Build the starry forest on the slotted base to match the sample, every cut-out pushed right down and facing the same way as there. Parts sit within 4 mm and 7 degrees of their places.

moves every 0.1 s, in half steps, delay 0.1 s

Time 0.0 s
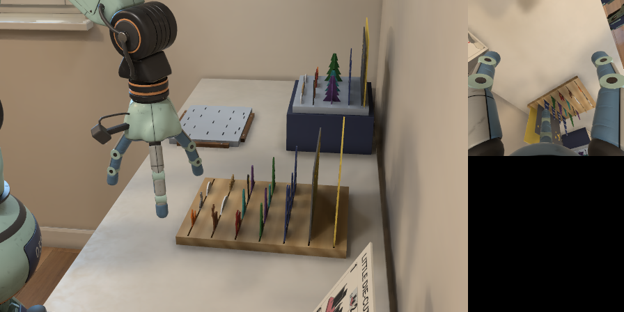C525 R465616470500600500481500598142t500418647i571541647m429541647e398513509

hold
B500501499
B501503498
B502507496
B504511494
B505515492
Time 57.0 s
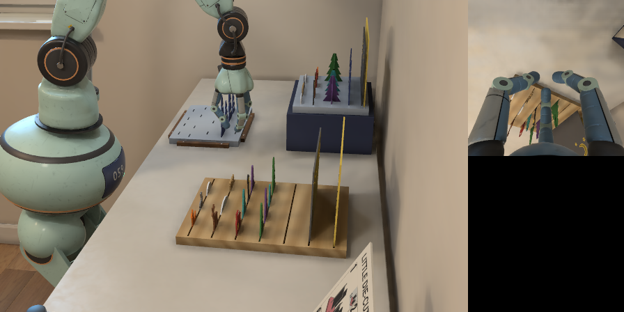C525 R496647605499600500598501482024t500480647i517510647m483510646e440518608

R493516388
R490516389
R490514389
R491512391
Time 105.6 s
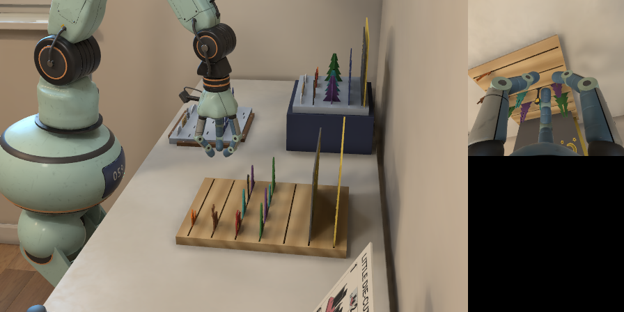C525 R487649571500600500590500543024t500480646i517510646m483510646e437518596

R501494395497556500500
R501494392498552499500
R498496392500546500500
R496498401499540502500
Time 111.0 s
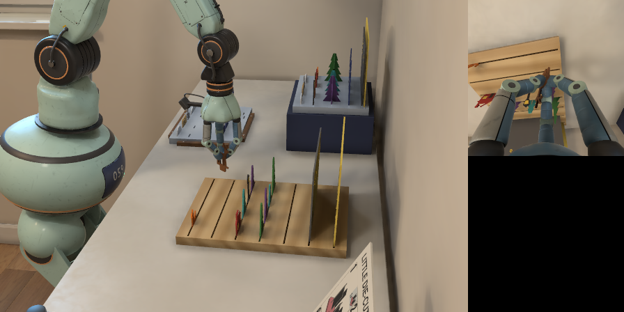C525 R488653578500600499574501567000t500491646i506504646m496504645e440520597

R495502570502442501500
R495502567500444500500
R492502570500444500500
R491500569503444500500
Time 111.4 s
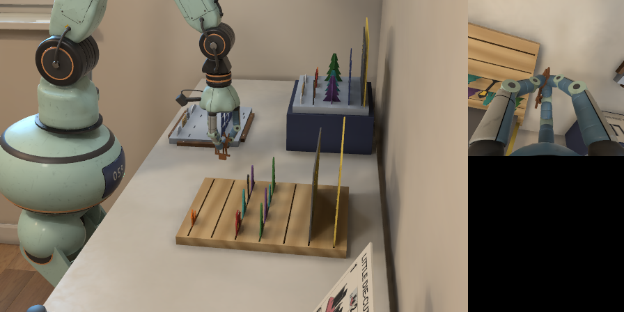C525 R487653594500600498538502592000t500491646i506504646m496504645e439518603

R487500570503442500500
R485500569502444501500
R484498571500444500500
R485498569500444500500
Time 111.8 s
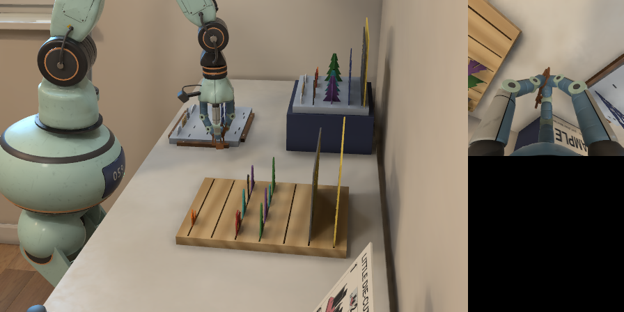C525 R485653609501600499495502600000t500491646i506504646m496504645e437517608

R482500569503444500500
R481502571503446500500
R478502574500444500500
R479502577500444500500
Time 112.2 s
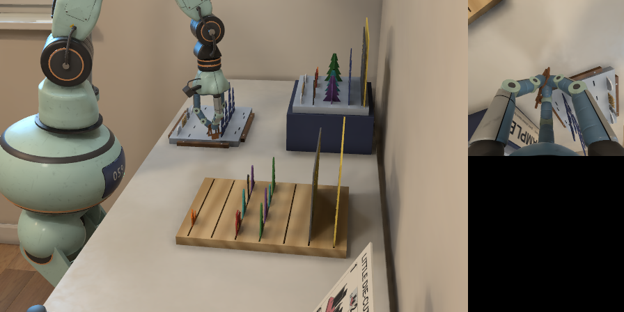C525 R481653625502600499454502589000t500491646i506504646m496504645e435516614

R475502581502444501500
R469500584502442501500
R466500585503444500500
R464504588503448500500
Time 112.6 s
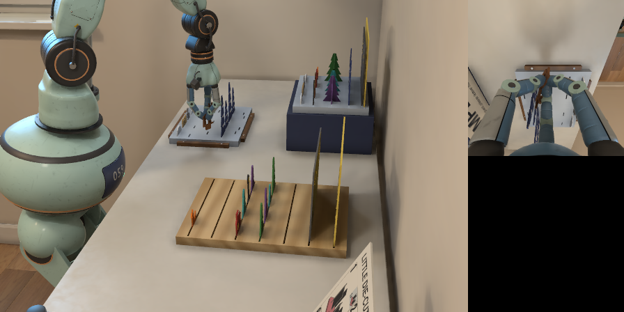C525 R475653643502600499421502561000t500491646i506504646m496504645e434516620

R464506591502452501500
R464510588502458501500
R470524572502472501500
R478534550503484500500
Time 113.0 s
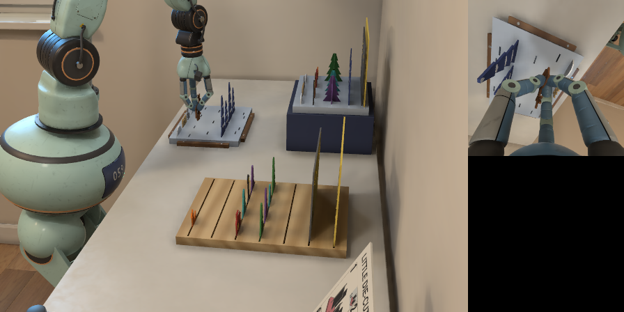C525 R467654662502600500404502528000t500491646i506504646m496504645e434518629

R489534528503492500500
R496530510
R499518502
hold
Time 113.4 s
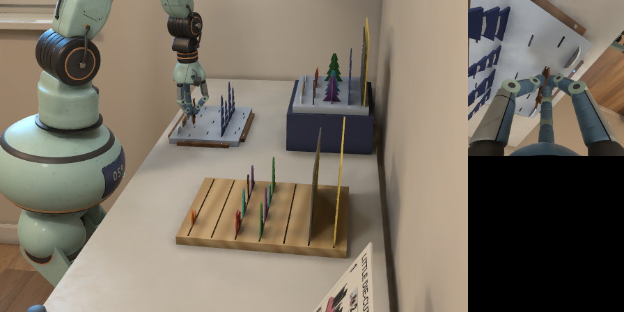C525 R465661669502600501402502520000t500491646i506504646m496504645e438522637

hold
hold
R502502501
R503506500
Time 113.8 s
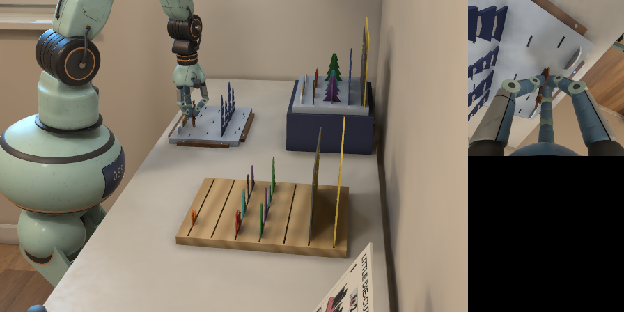C525 R464662669502600501402502520000t500491646i506504646m496504645e439522637

R503506500
R500506500
R500506500
R500508500
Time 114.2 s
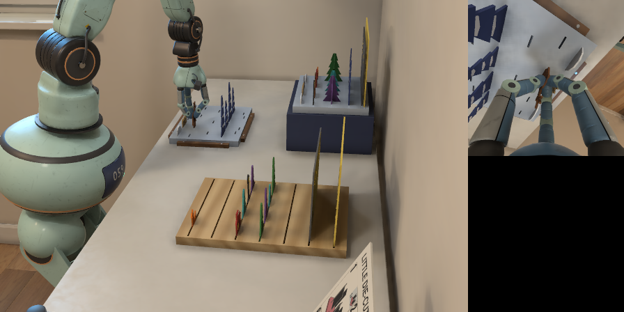C525 R465664669502600501402502520000t500491646i506504646m496504645e440523638

hold
hold
hold
R500506500
R500512500
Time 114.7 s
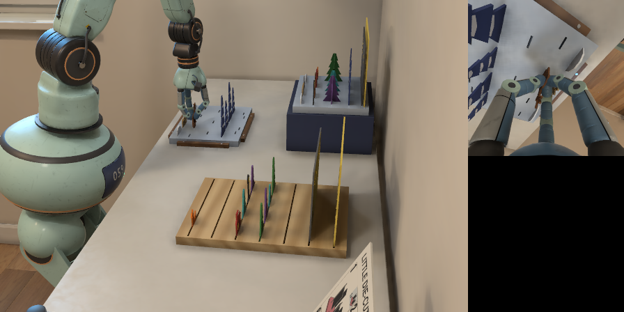C525 R465664669502600501402502520000t500491646i506504646m496504645e440524638

R500512500
R500510500
R500506500
hold
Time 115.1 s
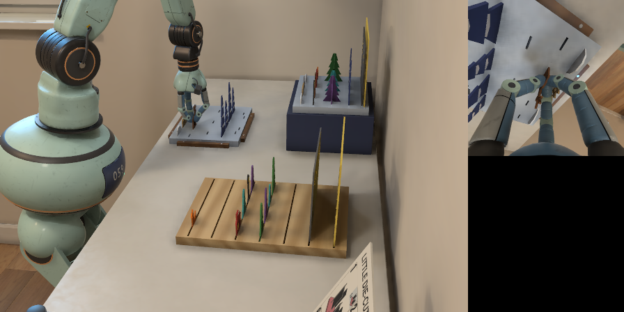C525 R465667669502600501402502520000t500491646i505504645m496504645e442525639

hold
R500502500499500502500t500512493i485491489m515491489
Rt500499500i499500500m501500500
R500500500t500498500i502501500m498501500
R500496500t500497500i503502500m497502500
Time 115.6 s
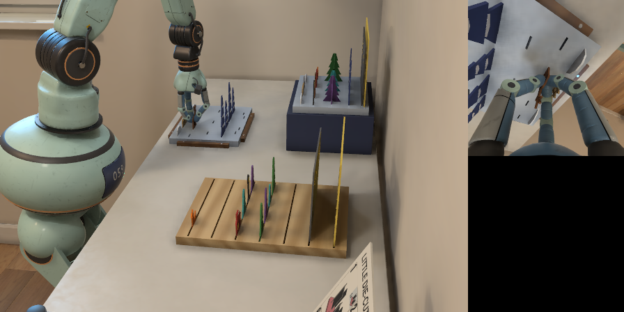C525 R465667669502600501402502520000t500490646i506504646m495504646e442525640

R500480500t500491500i508505500m491505500
R500462500t500490500i508504500m491504500
R500444497t500494501i507503501m492503501
R504434493500502500500t500499501
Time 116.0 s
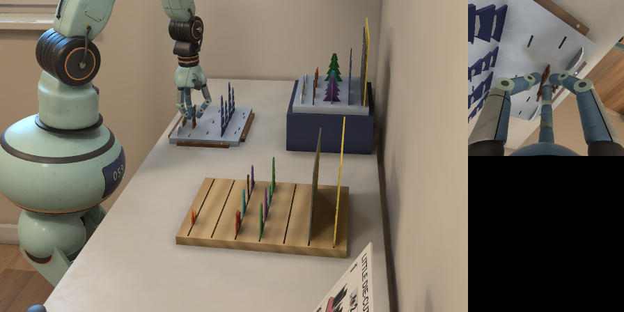C525 R465662669502600500402502520017t500481646i513508646m488509646e439522637

R511438475500510500500t500501500i502501500
R518450452500518500500
R526468427499528502500m499500500
R530480410499540502500
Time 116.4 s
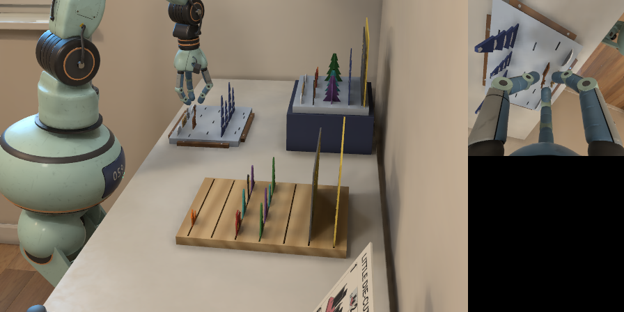C525 R467649664502600501404502527023t500480647i517510646m484510647e431516627

R533492404500548500500
R533500404498554499500
R533504407497558500500
R529504411497558500500
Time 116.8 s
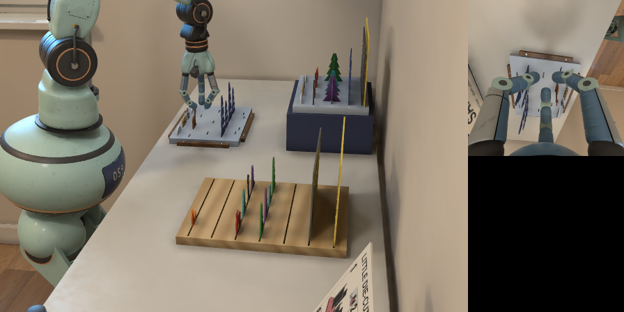C525 R474647643502600501419501558023t500480646i517510646m483510647e428514617

R527504417497558500500
R524502420497558500500
R523502422497558500500
R523502422498558499500
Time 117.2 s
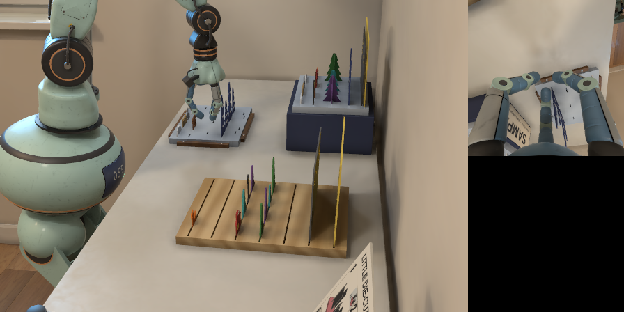C525 R479647625501600500451501587023t500480646i517510646m483510647e429514612

R522500426500556500500
R522500426499558502500
R520500428497558500500
R517500428498556499500
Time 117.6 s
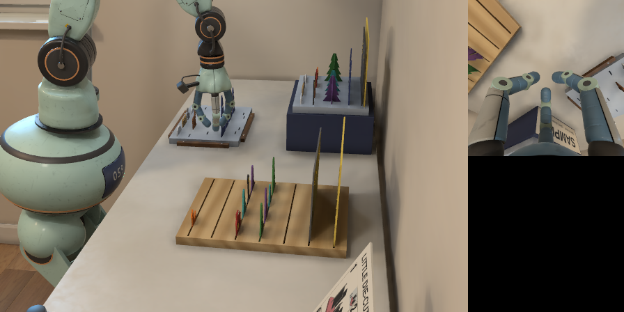C525 R484647608500600500494500600023t500480646i517510646m483510647e432515608

R517502428498558499500
R516504429499558502500
R518502431499556502500
R516502429498556499500
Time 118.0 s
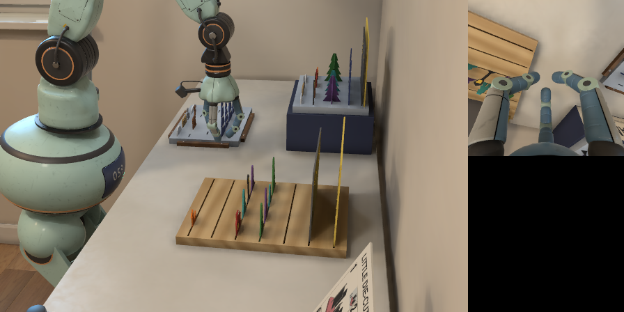C525 R488647592500600500537500593023t500480646i517510646m483510647e435516603

R514504425498556499500
R514502422500556500500
R514502420500558500500
R514504417497558500500
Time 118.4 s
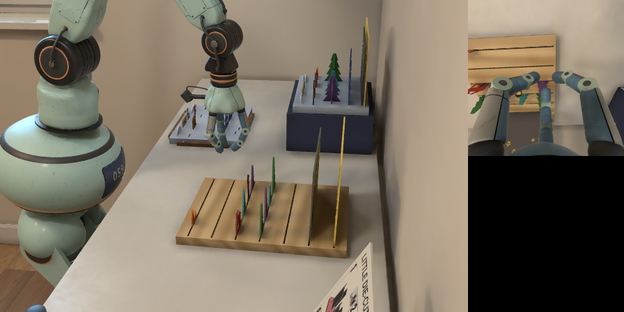C525 R491648576500600500573500569023t500480646i517510646m483510647e439519597

R512502415497556500500
R512500415500556500500
R514502407498556499500
R513504400498554499500
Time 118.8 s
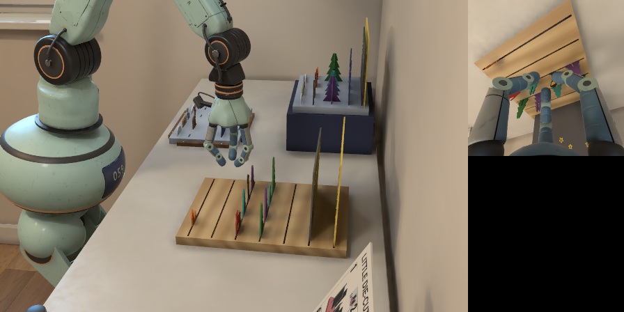C525 R494648557500600501595500530023t500480646i517510646m483510647e443523588

R512504397500552500500
R511508401500544500500
R509518416497534500500
R508526438497522500500
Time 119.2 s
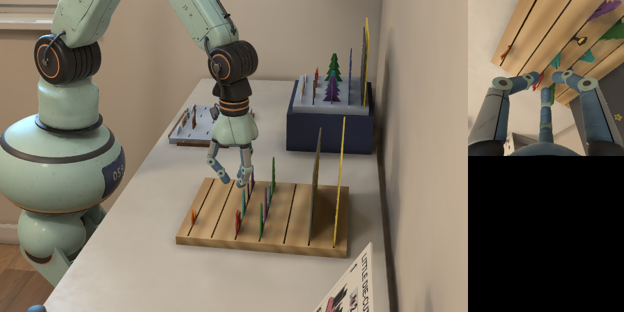C525 R496649535500600501600500492023t500480646i517510646m483510647e447530577

R506528463498512499500
R503528481
R501518493
R500506500
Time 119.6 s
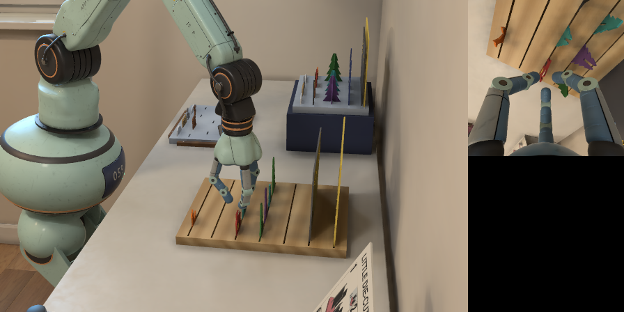C525 R497655525500600501598500481023t500480646i517510646m483510647e450536570

hold
hold
R500510500
R500522500
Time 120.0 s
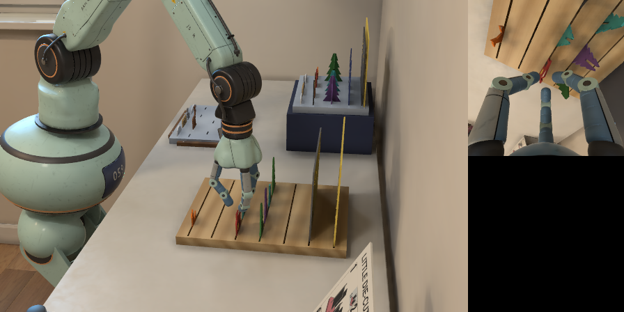C525 R497656525500600500598500481023t500480646i517510646m483510647e450536570

R500534500
R500538500
R499532502
R499522502
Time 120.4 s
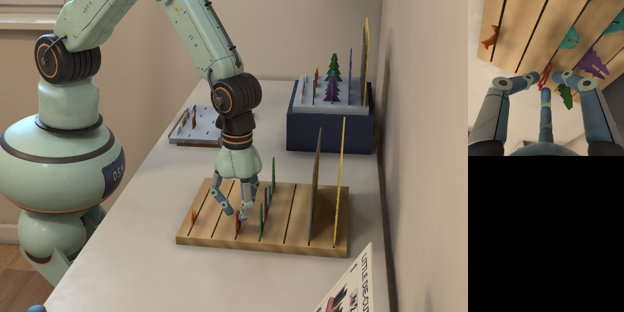C525 R497663525500600500598500482023t500480646i517510646m483510647e453539568

R500510500
R500504500
hold
hold
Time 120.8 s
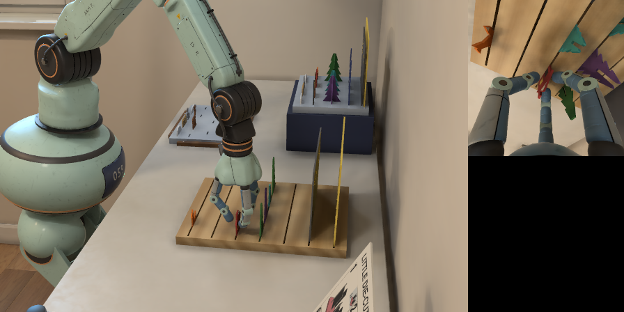C525 R497666525500600500598500482023t500480646i517510646m483510647e454541567

Rt500505500i496498500m504498500
hold
Rt500505500i496498500m504498500
Rt500505500i496498500m504498500
Rt500505500i496498500m504498500
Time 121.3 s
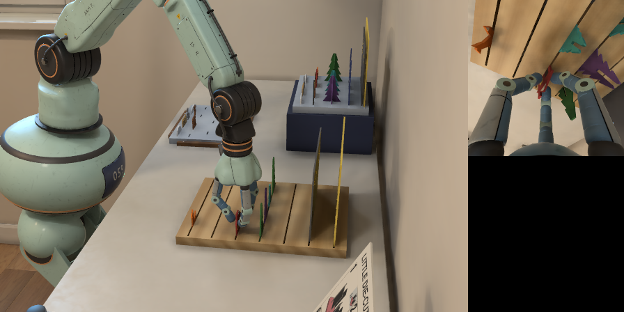C525 R497666526500600500598500482015t500485646i514508646m486508647e454541567

Rt500505500i496498500m504497500
Rt500505500i496497500m505497500
Rt500499500i496497500m500499500
R500498500i495497499
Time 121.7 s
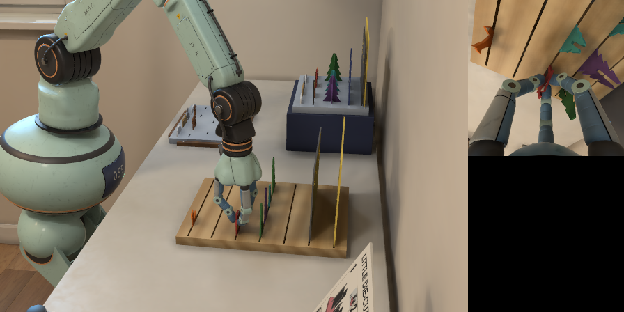C525 R497666526500600500598500482006t500490647i510506647m490506647e454541568

R501494498i495496499m499500499
R500488497t500512495i490493493m513493493
R500482500t500521489i480487484m524486484
R500478500t500527483i473483475m530483475
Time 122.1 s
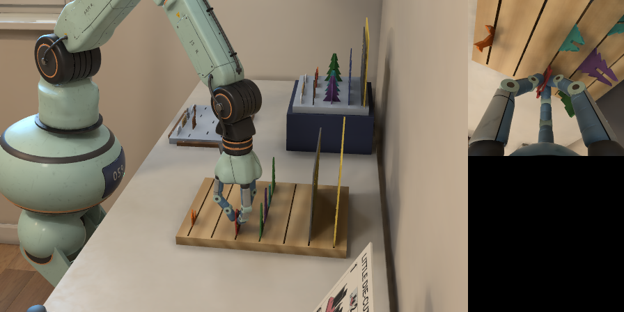C525 R497664525500600500598500482002t500489647i505504646m492505646e453540568

R501476498
R501478498
R500486500
hold
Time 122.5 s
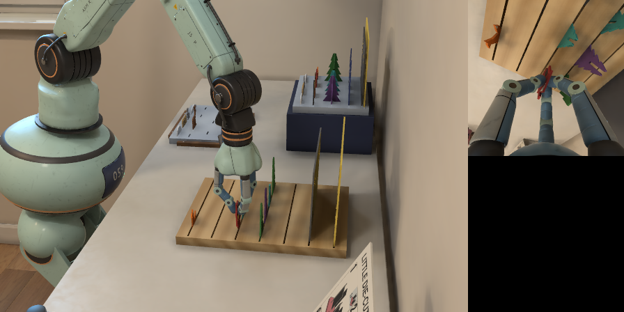C525 R497659525500600500598500482000t500491646i505504646m495504645e451538569

hold
hold
R499484507
R494468519
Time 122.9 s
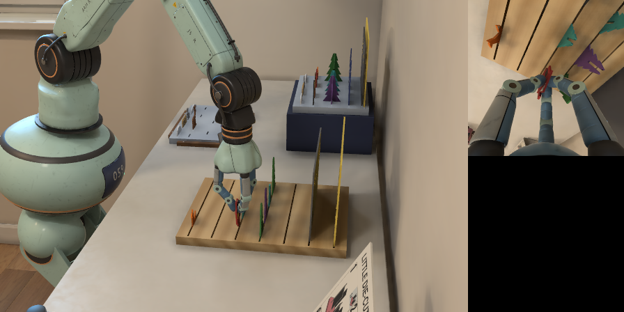C525 R497658525500600500598500482000t500491646i505504646m495504645e451537569

R487466539
R482472561
R478480581499502502500
R476486595
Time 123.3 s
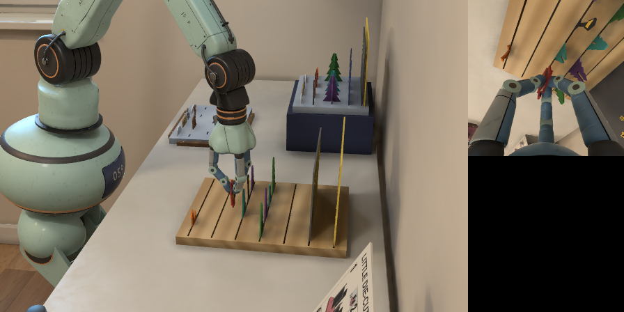C525 R494652536500600500598500481000t500491646i505504646m495504645e447530576

R476492601
R476494604
R475496605
R474496607
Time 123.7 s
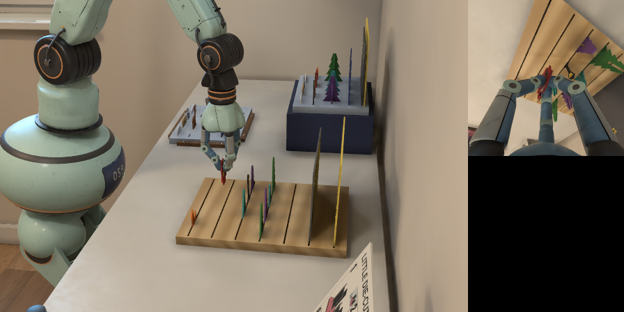C525 R489650558500600499598500481000t500491646i505504646m495504645e441522588

R474496604
R476494604
R479494601
R483492599503500503500
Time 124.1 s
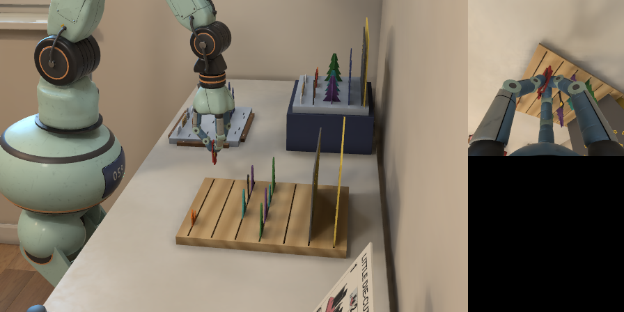C525 R484649581500600498598500481000t500491646i505504646m495504645e435517599

R484492605
R484492605
R484492605
R484494605
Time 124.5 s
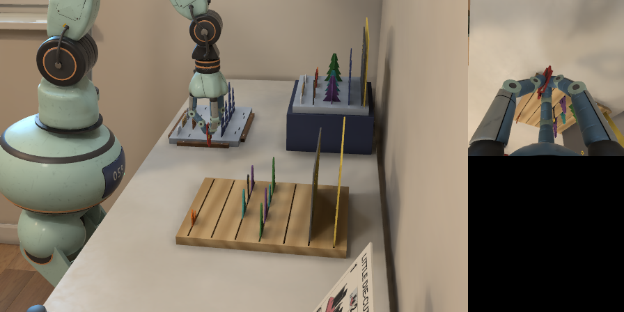C525 R480647604499600499598501481000t500491646i505504646m495504645e430514606

R485496606
R485496609
R485496609
R485494609503500503500
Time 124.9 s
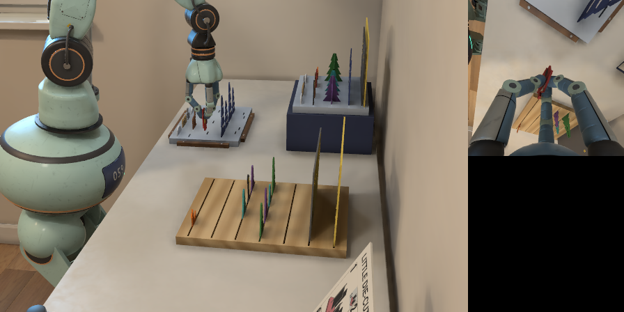C525 R476646627499600499598501481000t500491646i505504646m495504645e428513612

R487494607
R489496607
R492496607
R492494607
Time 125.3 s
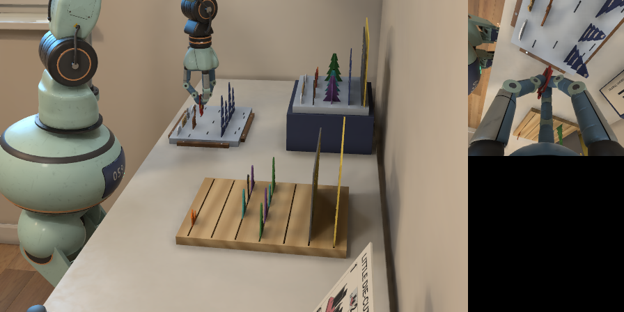C525 R473645651498600499598501481000t500491646i505504646m495504645e429514619

R492494610
R494498608
R492508607
R490518603
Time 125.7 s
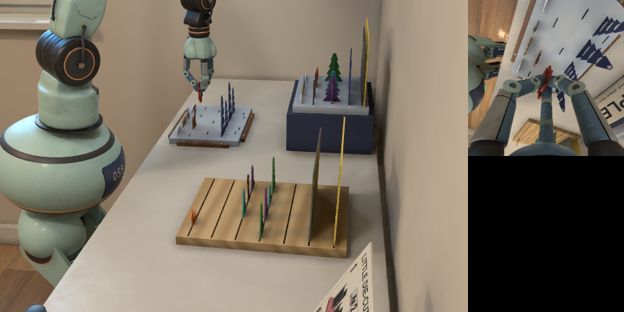C525 R472644674498600499598502481000t500491646i505504646m495504645e432517629

R492532586
R496546563
R499558541
R502560523
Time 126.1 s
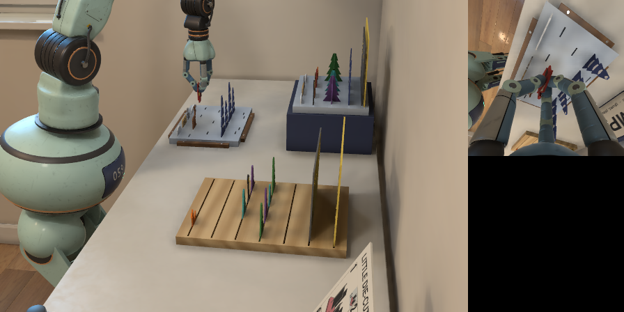C525 R470652691498600499598502481000t500491646i505504646m495504645e437524642

R503548508
R502534501
R500518500
hold
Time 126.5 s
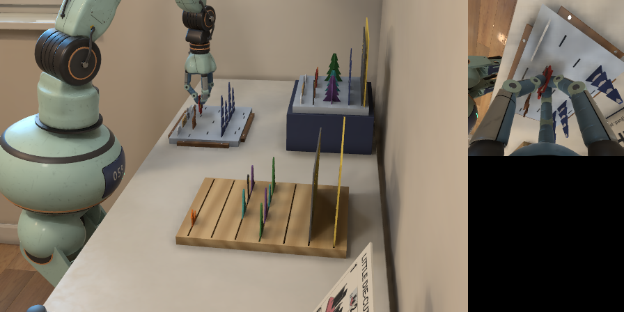C525 R470662693498600500598502481000t500491646i505504646m495504645e442529649

hold
R500504500502500501500
R500508500
R503510500
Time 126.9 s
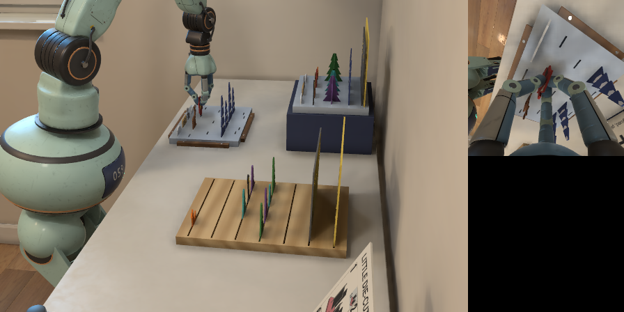C525 R470662693497600500598503481000t500491646i505504646m495504645e443530649

R502510501
R500506500
hold
hold
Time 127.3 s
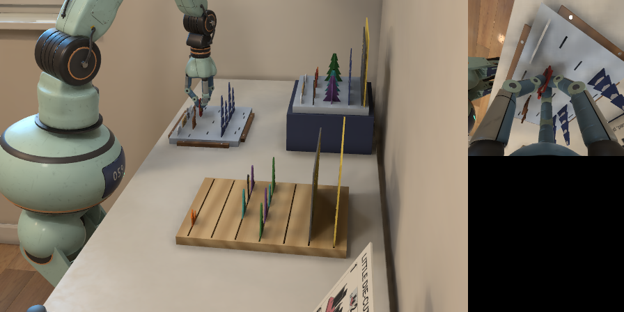C525 R470664693497600500598503481000t500491646i505504646m495504645e444531650

hold
R500506500
R502512501
R502512501
R500510500
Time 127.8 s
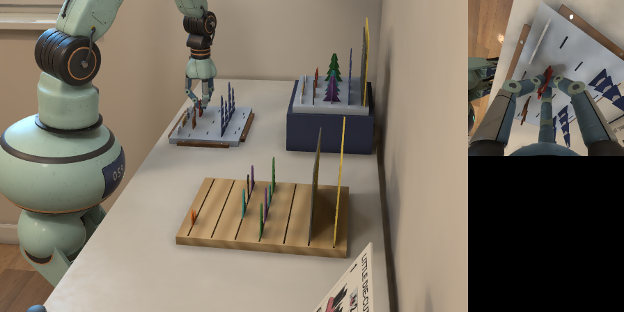C525 R470665693497600500598503481000t500491646i505504646m495504645e444532651

hold
hold
Rt500519489i479487483m521487484
R499502502t500507496i492495495m508495495
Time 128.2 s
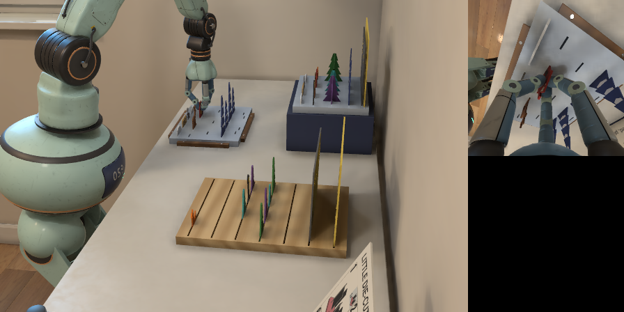C525 R470666693497600500598503481000t500491646i505504646m495504645e445532651

R499500502t500499500i501500500m499500500
R500496500t500497500i503501500m498501500
R500480500t500496500i504502500m496502500
R500462497t500490499i509505500m492504500
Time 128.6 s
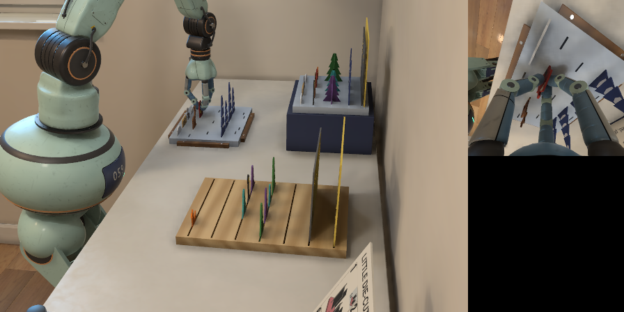C525 R470665693497600500598503481005t500488647i507505646m492506646e444532651

R499448489i509504501m492504501
R498444477500498500500t500495500m493503501
R502454454500492500500
R509466431499486502500i502501500
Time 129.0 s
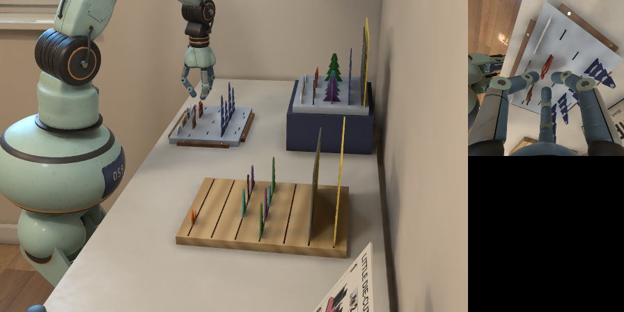C525 R470654689498600501598502482023t500479646i516509647m484510646e440526645

R513482411497480500500t500501500
R515492400498474499500
R516496392500468500500
R515496394500466500500
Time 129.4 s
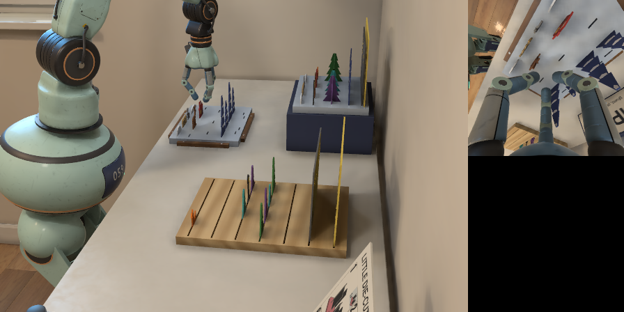C525 R473650669498600500600502499024t500480646i517510647m483510647e437520632

R516496395498464499500
R518496397498462499500
R520496404497464500500
R522496408497464500500
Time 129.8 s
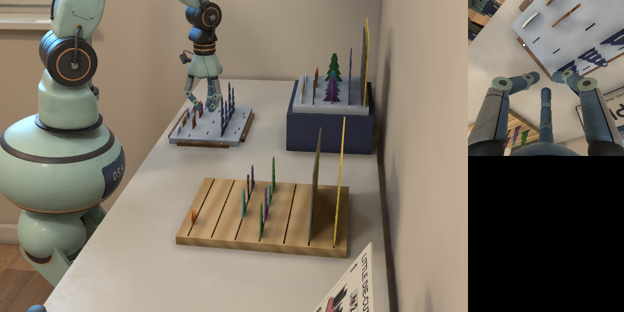C525 R477649646498600501596502527024t500480646i517510647m483510647e434516621

R522496410498462499500
R520496406498462499500
R522494408498464499500
R523492412498462499500
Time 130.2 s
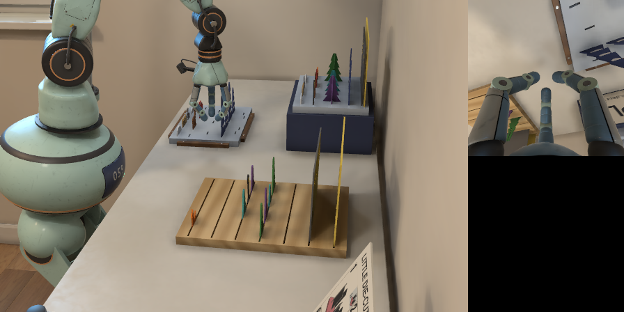C525 R481648626498600500585501553024t500480646i517510647m483510647e433515614

R525492413497462497500
R523494412497464497500
R526496409497464500500
R529496409497462500500
